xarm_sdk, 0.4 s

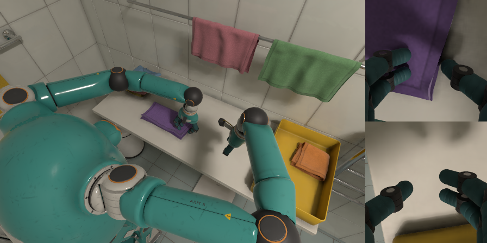R 417 -352 983, 13 23 -97, 99 2 14, 28, tips 0 -23 146, 12 22 147, -12 22 147. L 442 -126 882, -1 16 -99, 9 -98 -16, 32, tips 0 25 146, 12 -24 147, -12 -24 147. Base. Camera -9 -459 1667, 48 37 -79, 58 -81 -2
right.set_servo_cartesian([417.4, -351.6, 983.2, 171.9, -12.7, 93.2])
right.set_gripper_position(187)
right.move_thumb(0.0, -22.9, 145.7)
right.move_index(11.5, 22.0, 146.9)
right.move_middle(-11.5, 21.9, 146.5)
left.set_servo_cartesian([442.1, -126.1, 882.2, -170.8, -0.3, 5.4])
left.set_gripper_position(213)
left.move_thumb(0.0, 24.7, 145.9)
left.move_index(11.5, -23.9, 146.6)
left.move_middle(-11.5, -24.1, 147.0)
base.move(0.0, 0.0, 0.0)

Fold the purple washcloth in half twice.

right.set_servo_cartesian([417.5, -351.5, 983.1, 171.9, -12.7, 93.2])
right.move_thumb(0.0, -23.0, 145.6)
right.move_index(11.5, 22.1, 146.9)
right.move_middle(-11.5, 21.6, 146.4)
left.set_servo_cartesian([442.1, -125.8, 878.5, -170.8, -0.3, 5.4])
left.set_gripper_position(174)
left.move_thumb(0.0, 20.1, 144.3)
left.move_index(11.5, -21.2, 145.7)
left.move_middle(-11.5, -20.3, 145.8)
base.move(0.0, -0.1, 0.0)
